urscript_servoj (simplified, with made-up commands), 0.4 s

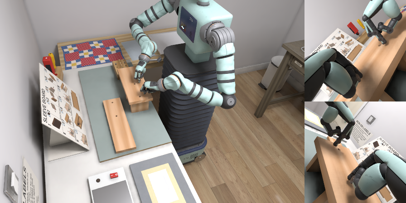R joints 51 26 -73 114 28 -69 84, 384 93 997, 20 28 -94, 73 59 33, 0, tips 18 37 67, 15 39 104, 5 37 62. L joints -4 36 -9 131 58 -66 21, 385 200 999, 25 -24 -94, -84 43 -34, 0, tips 18 -37 68, 14 -40 105, 5 -37 62. Torso joints 368. Base. Camera 716 1077 1867, -28 -65 -70, -94 35 5
right: servoj([0.8969, 0.4595, -1.2705, 1.9847, 0.4832, -1.2072, 1.4719])
right: rq_move(255)
right: set_thumb([0.018, 0.037, 0.067])
right: set_index([0.015, 0.039, 0.104])
right: set_middle([0.005, 0.037, 0.062])
left: servoj([-0.0658, 0.6319, -0.1555, 2.2784, 1.0179, -1.1451, 0.3700])
left: rq_move(255)
left: set_thumb([0.018, -0.037, 0.068])
left: set_index([0.014, -0.040, 0.105])
left: set_middle([0.005, -0.037, 0.062])
set_torso([0.368])
set_base([0.000, 0.000, 0.0000])

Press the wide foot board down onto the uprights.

right: servoj([0.8757, 0.4606, -1.2797, 1.9881, 0.4575, -1.2019, 1.4730])
right: rq_move(254)
right: set_thumb([0.017, 0.037, 0.068])
right: set_index([0.014, 0.040, 0.104])
left: servoj([-0.0925, 0.6302, -0.1587, 2.2725, 1.0082, -1.1144, 0.3411])
set_base([0.000, 0.000, -0.0002])
